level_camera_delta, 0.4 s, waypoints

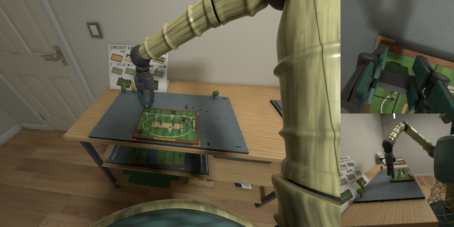R -124 418 569, 0 100 0, 99 0 -13, 36. Base. Head -7 42. Camera 512, 0 67 74, 100 0 0

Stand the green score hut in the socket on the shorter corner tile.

R501510500500500500491 E500500
